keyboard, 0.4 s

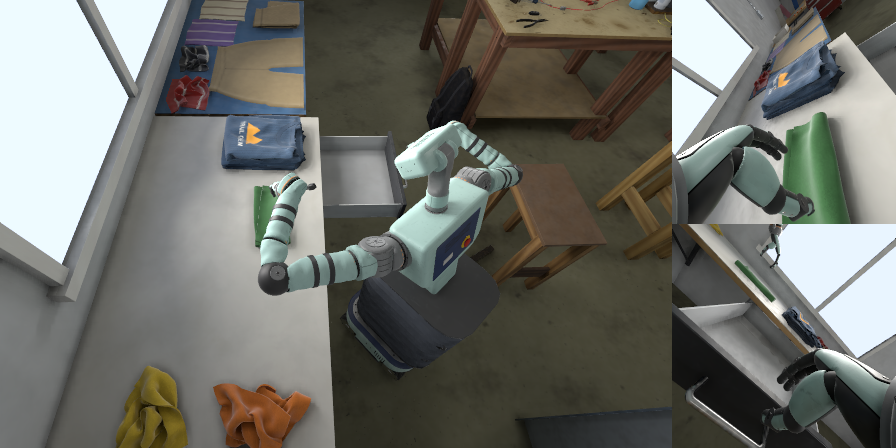R 419 1100 1067, -26 97 1, -97 -26 4, 35, tips 12 15 105, 18 63 105, 4 63 105. L -133 994 718, 1 100 -1, 64 -1 -77, 60, tips 13 -3 104, 18 -75 106, 3 -76 105. Base. Camera 1932, 5 85 53, 100 -6 0

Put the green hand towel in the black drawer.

R> a32 r31 s6 e6 l3 x1 L> x1
